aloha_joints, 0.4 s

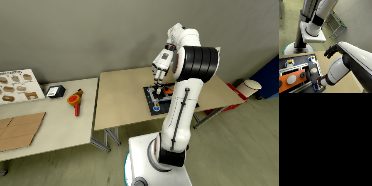R joints 20 22 80 -42 145 149, 497 -120 256, 0 0 -100, -71 71 0, 101, tips 21 5 176, 34 127 178, 9 128 178, -14 57 93, -31 56 84. Torso joints 514. Base. Camera 17 141 725, 62 -12 -78, -19 -98 0
[0.349, 0.391, 1.395, -0.727, 2.522, 2.601, 0.74, 0.021, 0.005, 0.176, 0.034, 0.127, 0.178, 0.009, 0.128, 0.178, -0.014, 0.057, 0.093, -0.031, 0.056, 0.084, 0.514, 0.000, 0.000, 0.000]

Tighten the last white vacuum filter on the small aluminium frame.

done
